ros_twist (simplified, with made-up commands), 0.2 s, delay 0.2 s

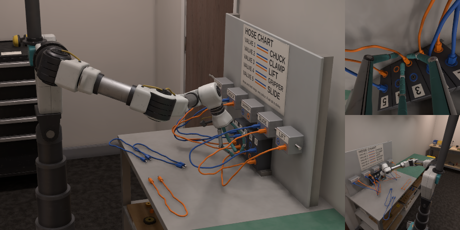R 756 -138 57, 41 -3 -91, 79 50 34, 27, tips 0 -21 199, 14 12 200, -18 10 200. Base. Camera -143 -2156 1025, 27 90 -34, 96 -29 1

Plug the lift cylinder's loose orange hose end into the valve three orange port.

twist: {linear: {x: -0.006, y: 0.003, z: -0.007}, angular: {x: -0.41, y: -0.92, z: 0.45}}
gripper: {position: 0.023}
thumb: {thumb_x: 0.000, thumb_y: 0.000, thumb_z: 0.000}
index: {index_x: -0.003, index_y: -0.022, index_z: -0.008}
middle: {middle_x: 0.000, middle_y: 0.000, middle_z: 0.000}
cmd_vel: {linear: {x: 0.000, y: 0.000}, angular: {z: 0.00}}
